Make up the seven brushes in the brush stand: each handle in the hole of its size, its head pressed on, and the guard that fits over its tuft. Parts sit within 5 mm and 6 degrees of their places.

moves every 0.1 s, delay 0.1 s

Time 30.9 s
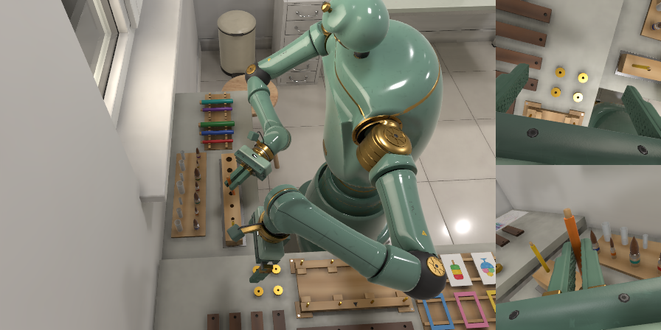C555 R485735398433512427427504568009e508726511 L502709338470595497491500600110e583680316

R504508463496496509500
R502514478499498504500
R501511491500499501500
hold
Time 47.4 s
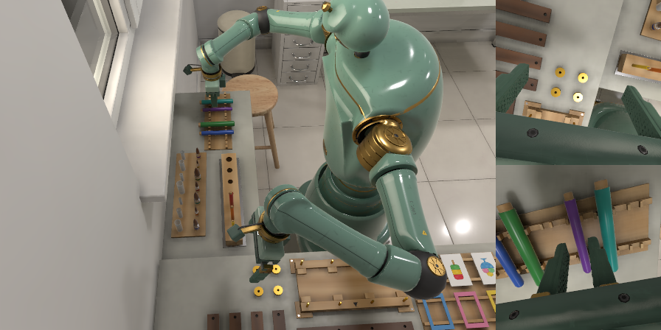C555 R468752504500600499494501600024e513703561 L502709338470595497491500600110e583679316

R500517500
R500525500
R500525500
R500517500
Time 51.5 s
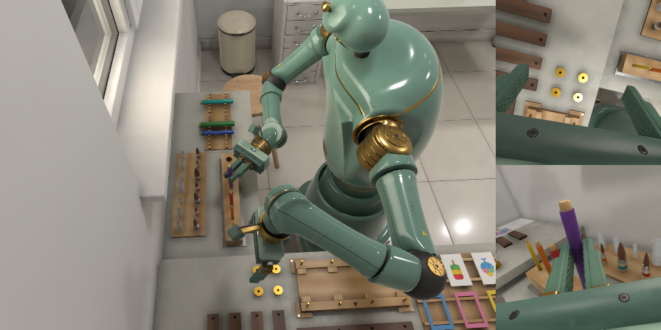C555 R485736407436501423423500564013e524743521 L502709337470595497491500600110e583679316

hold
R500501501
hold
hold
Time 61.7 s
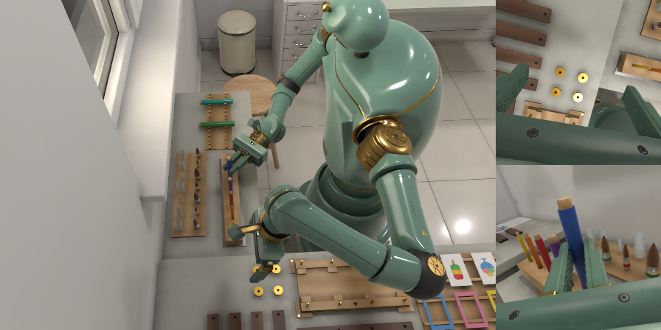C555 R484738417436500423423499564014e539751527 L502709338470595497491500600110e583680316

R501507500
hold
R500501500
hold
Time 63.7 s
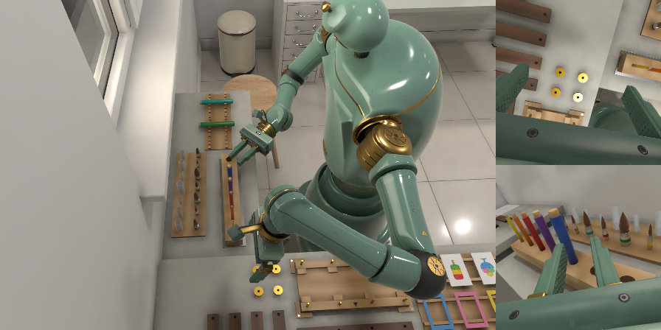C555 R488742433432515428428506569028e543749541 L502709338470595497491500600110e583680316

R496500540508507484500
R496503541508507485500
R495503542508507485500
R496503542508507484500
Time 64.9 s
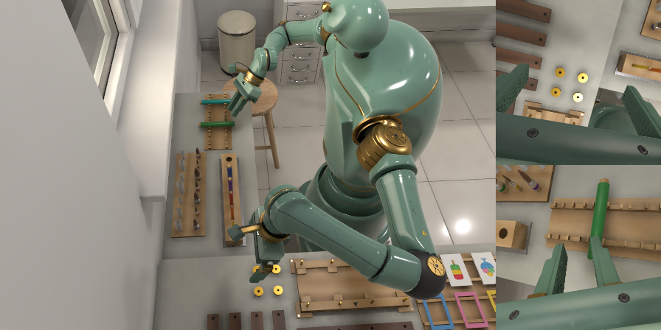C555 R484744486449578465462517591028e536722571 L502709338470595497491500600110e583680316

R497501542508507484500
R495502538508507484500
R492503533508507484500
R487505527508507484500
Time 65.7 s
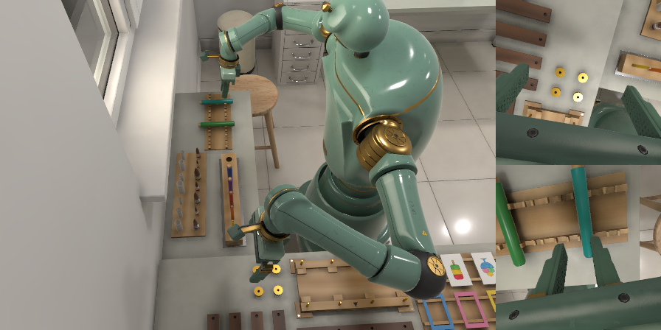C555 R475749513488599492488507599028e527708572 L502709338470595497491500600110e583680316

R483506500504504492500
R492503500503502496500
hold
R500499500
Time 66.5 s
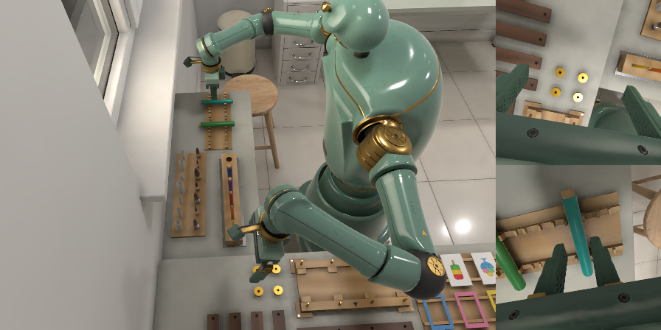C555 R467753513500600500494500600028e518709564 L502709338470595497491500600110e583680316

R501525500
R500522500
R500513500
hold
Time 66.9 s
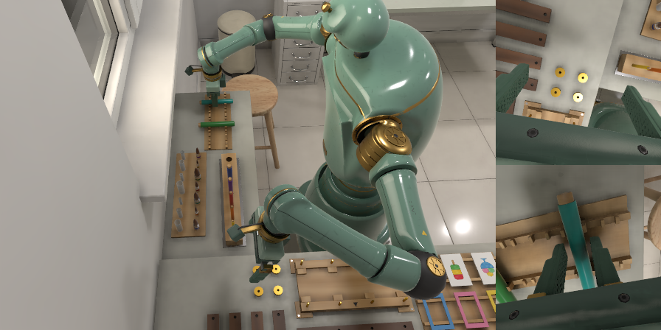C555 R467762513501600500494500600028e520713563 L502709338470595497491500600110e583680316

hold
R501499500500500500471
hold
hold
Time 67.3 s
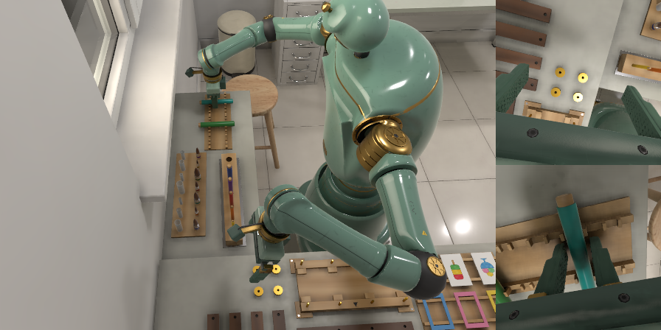C555 R467763513500600500494500600017e520714563 L502709338470595497491500600110e583680316

hold
R500498500
R500491500
R502483501499500501500
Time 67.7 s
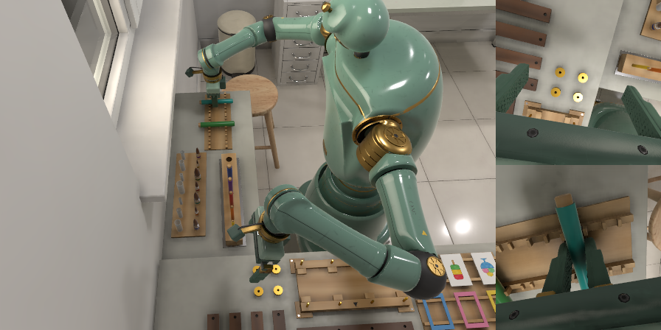C555 R467762513501600500494500600016e520714563 L502709338470595497491500600110e583680316

R510479501497498506500e512496514
R519479500494495511500
R523479498493494514500
R523479496493493515500
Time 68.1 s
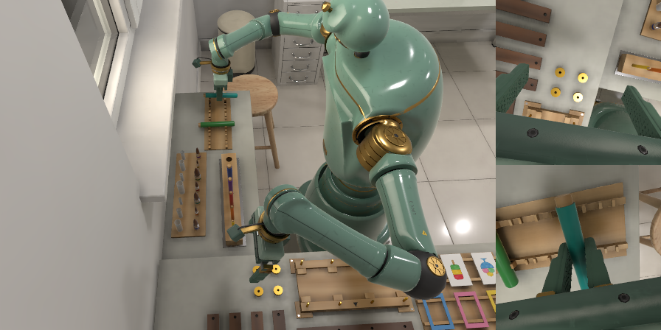C555 R473754513489599493489505599016e525712569 L502709338470595497491500600110e583679316

R520482490492493515500
R516484484492493515500
R511487478492493515500
R507489472491493515500
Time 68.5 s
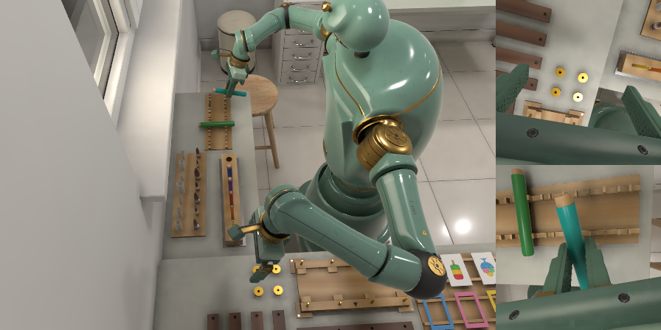C555 R481746508467592480476512596016e536710578 L502709338470595497491500600110e583679316

R503492466491493516500
R500493462492493516500
R499493459492493516500
R499493459492493516500
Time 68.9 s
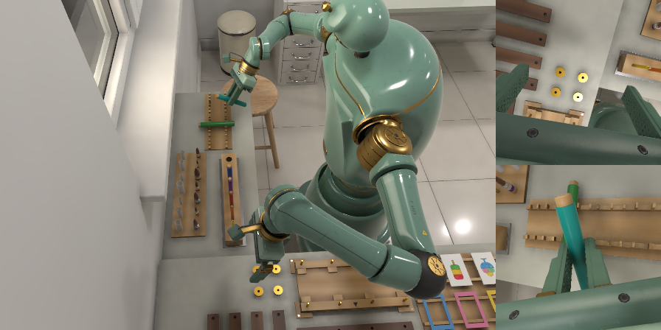C555 R482742491448577464461517591016e539719574 L502709338470595497491500600110e583679316

R500493460492493516500
R500493460492493516500e505531478
R500494460492493516500e507532476
R500494459492493516500
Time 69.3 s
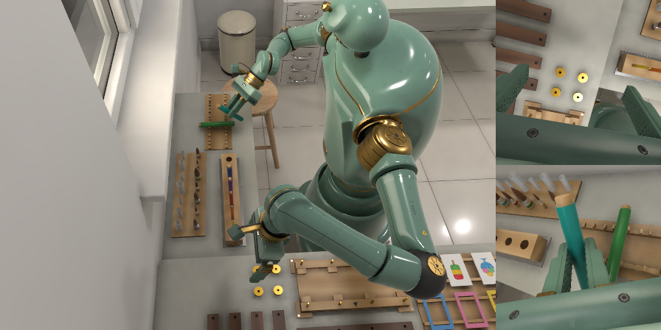C555 R481740475438561451450516585016e539729567 L502709338470595497491500600110e583679316

R500494459491493516500
R500493459492493516500
R501493460492493516500
R501493460492493516500
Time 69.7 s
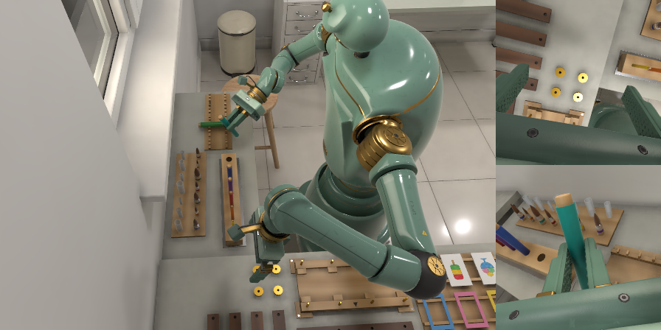C555 R481736455431536437436512576016e542742554 L502709338470595497491500600110e583680316

R501493460492493516500
R502494459492493516500e507517473
R503495460492493516500e508517471
R503497462492493515500e507515472
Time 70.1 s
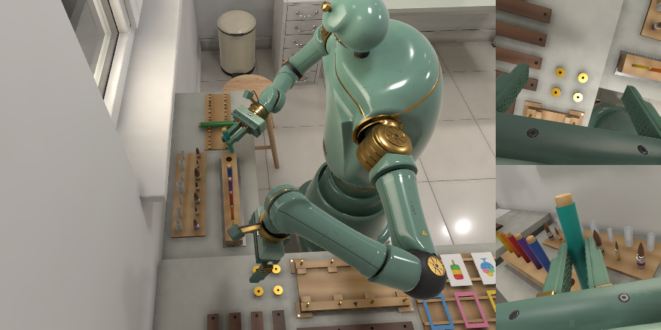C555 R482734440432514428428505569016e543747545 L502709338470595497491500600110e583679316

R503506470495495510500e509512476
R503514480498497505500
R502512490
hold
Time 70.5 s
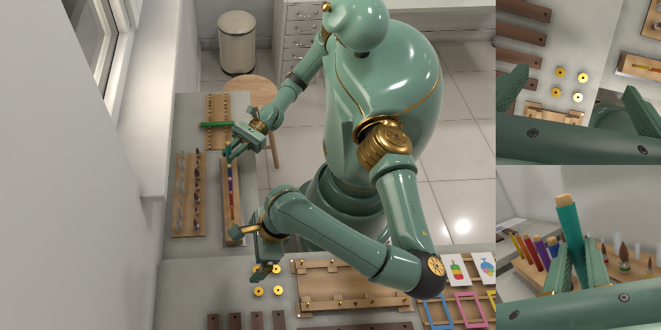C555 R483737428436500423423499564016e548753534 L502709338470595497491500600110e583679316

R500501500500500500500
R500500500
hold
R500500500
R500504500
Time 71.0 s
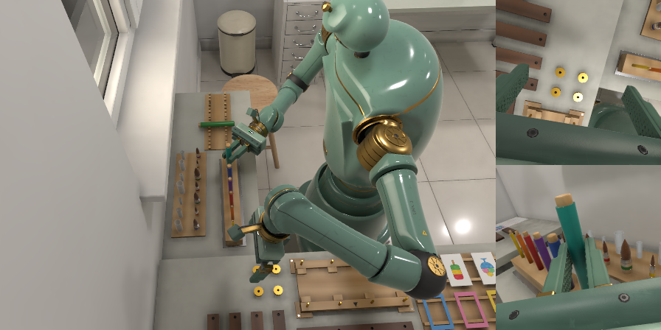C555 R483737428436500423423499564016e548753534 L502709338470595497491500600110e583679316

R501507500
R501508501
R500507501
hold
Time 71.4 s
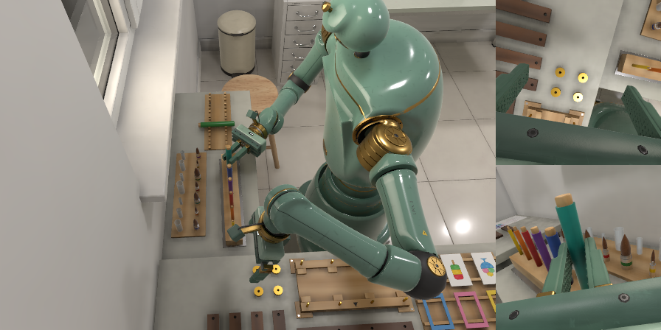C555 R483740428436500423423499564016e550754534 L502709338470595497491500600110e583679316

R500501500
hold
hold
R500506500
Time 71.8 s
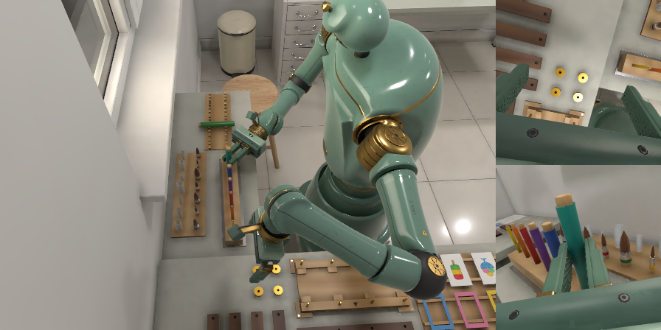C555 R483741428436500423423499564016e550754534 L502709338470595497491500600110e583679316

R500512500
R501514500
R501512500500500500515
R501507501500500500514
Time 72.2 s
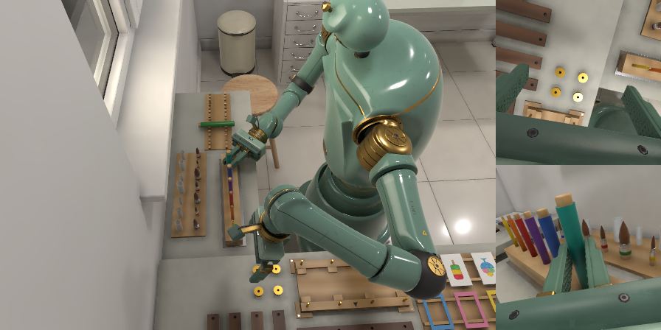C555 R483746428436500423423499564021e553755533 L502709338470595497491500600110e583679316

R500503501
R500500500
R501499502
R509499510
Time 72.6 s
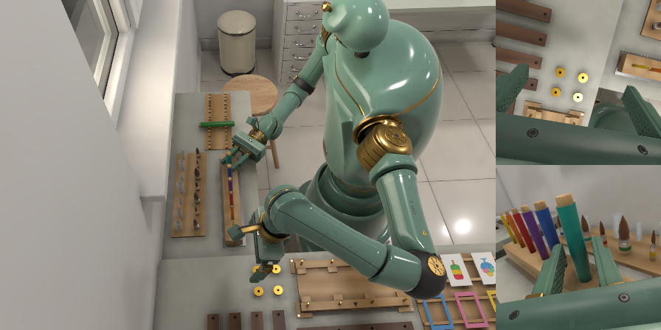C555 R483747429436500423423499564031e554755533 L502709337470595497491500600110e583679316

R515498520500501498500
R512493525503503493500
R506489525506505488500
R501489523507506486500e486490517
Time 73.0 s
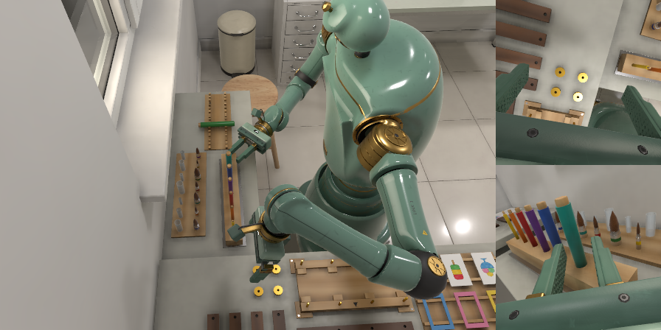C555 R487745439433510426426504568030e554752543 L502709338470595497491500600110e583679316

R499490521507507485500e486493509
R498492521508507485500e485493506
R498495523508506484500e486493504
R498499525508506484500
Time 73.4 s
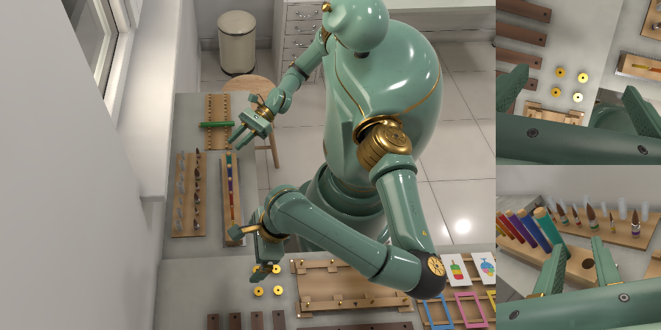C555 R487742448431533435435512575030e549749547 L502709337470595497491500600110e583679316

R498501525508507485500
R497502526508507485500
R497502527508507484500
R498503527508507484500
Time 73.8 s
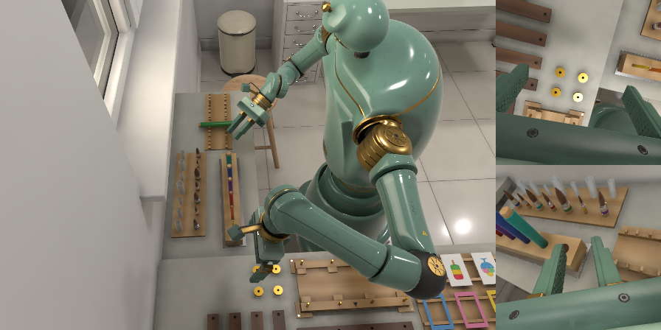C555 R486742460436555447446517583030e544746548 L502709338470595497491500600110e583680316

R497503527509507484500
R497503526509507484500
R497503525508507484500e482491499
R496503524508507485500e481489500
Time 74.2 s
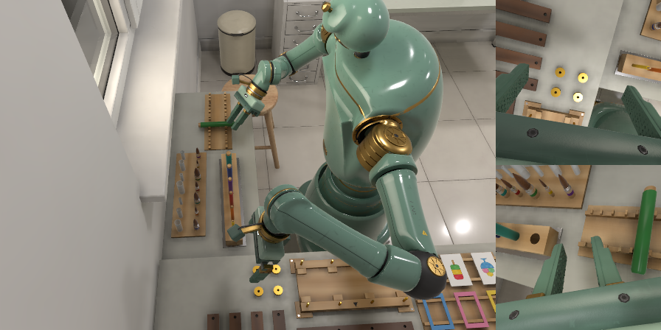C555 R485744471446575461459518590030e537742549 L502709338470595497491500600110e583680316

R495504522508507485500e478485501
R493504520508507484500e475481502
R492504518508507484500e474478502
R490505515508506484500e475477501
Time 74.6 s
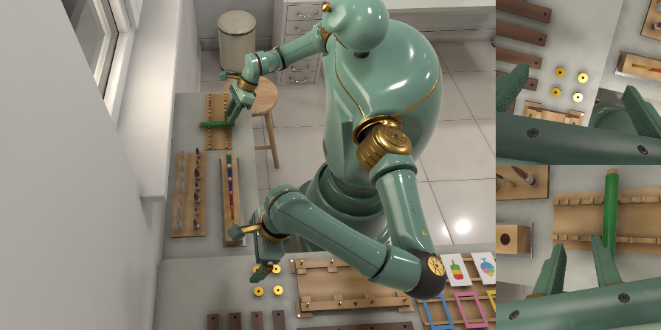C555 R482745478460588473471515594030e530737549 L502709338470595497491500600110e583680316

R489506512508506484500e475477498
R487506510508507485500
R486506507508507485500
R484507504508507485500
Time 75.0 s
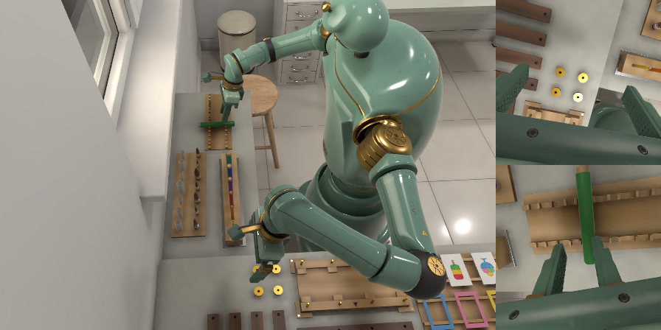C555 R477748483480597488483509598030e519728549 L502709338470595497491500600110e583680316

R483507502507506486500
R487505501505505489500
R491503501504504492500
R496501501
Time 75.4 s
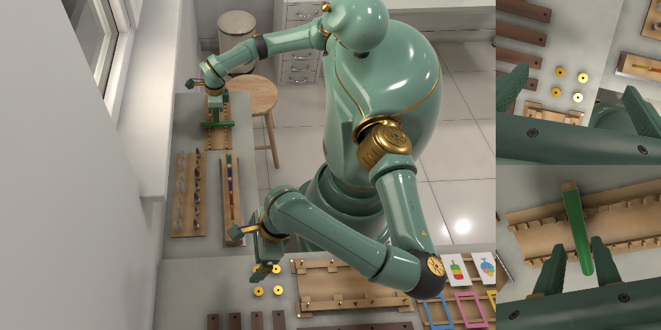C555 R470751484498600498493502600030e510719543 L502709338470595497491500600110e583680316

hold
hold
R500499500
R500502500
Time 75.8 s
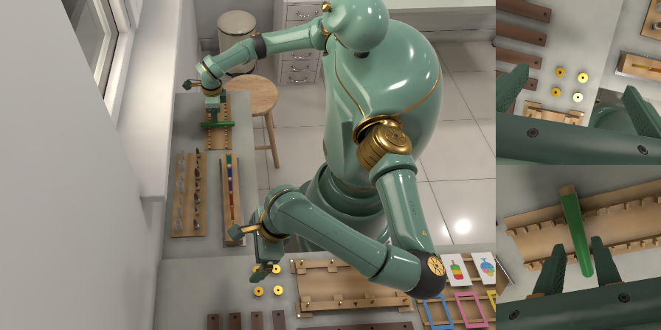C555 R469752484500600499494501600030e509718542 L502709338470595497491500600110e583680316

R500512500
R501522500
R501525500e511522493
R501522500e511519493
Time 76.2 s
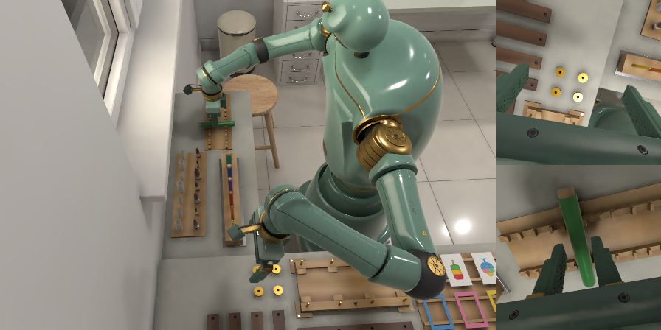C555 R469758484500600499494501600030e511722541 L502709338470595497491500600110e583680316

R501513500e507511496
hold
hold
R500499500500500500470
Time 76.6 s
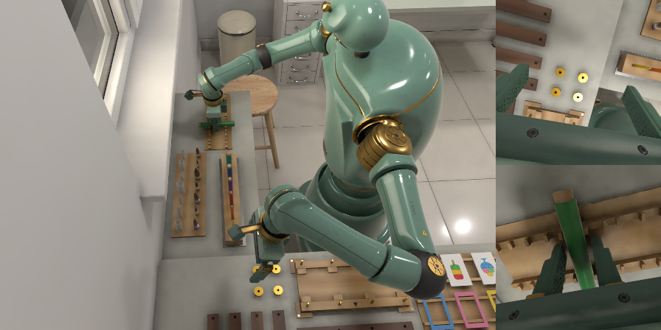C555 R469763484500600499494501600030e514727539 L502709338470595497491500600110e583679316

hold
R501500500
hold
R500498500
R500490500
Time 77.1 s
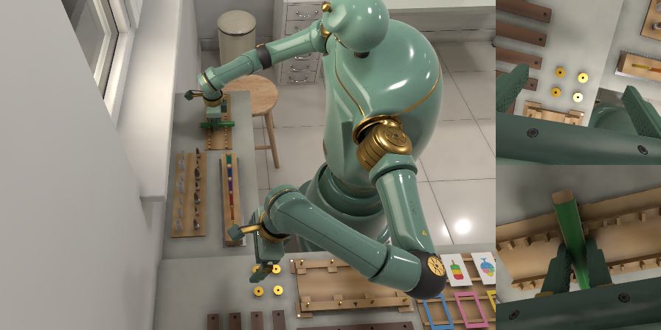C555 R470763484500600499494501600018e513727539 L502709338470595497491500600110e583679316

R501483500500500501500
R505483500497497505500
R510486500494495510500
R513487501493494514500
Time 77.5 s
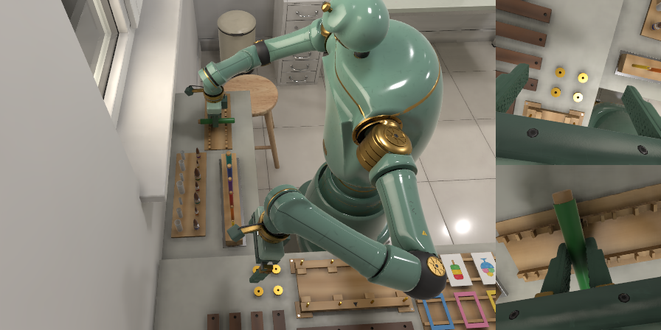C555 R471757484495600496491503600018e515726543 L502709337470595497491500600110e583679316

R514486500493493515500
R514486497492493515500e524518512
R513486496492494516500e525520508
R511486494492493516500e525519505
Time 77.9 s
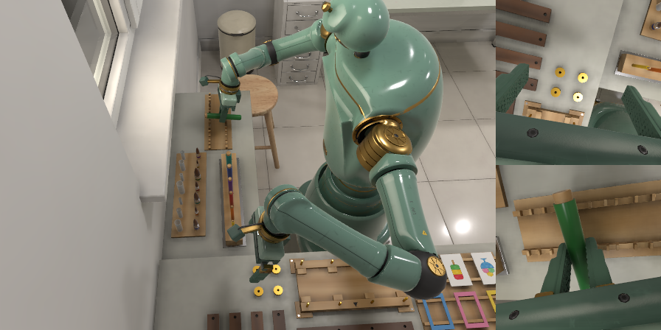C555 R476752484476596485481511598018e522731548 L502709338470595497491500600110e583679316

R509487491493493515500
R508488489493493515500
R507489487492493516500
R505490485492493516500
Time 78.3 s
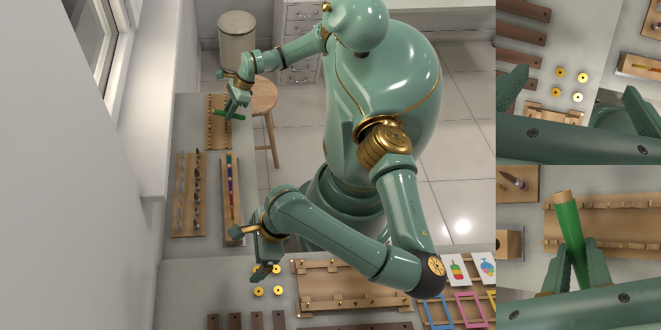C555 R480746480457585471468515593018e532739550 L502709338470595497491500600110e583679316

R504490483492493516500
R502490480492493516500
R501491478491493516500
R500492477491493516500e522512496
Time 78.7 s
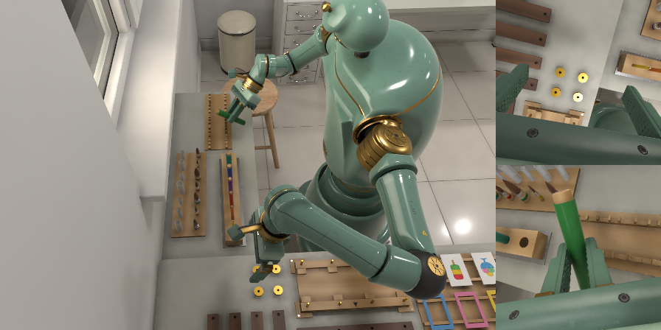C555 R482741471441566455452517586018e544746549 L502709338470595497491500600110e583679316

R499492476492493516500
R499492476492493516500
R499492476491493516500
R500492476491493516500
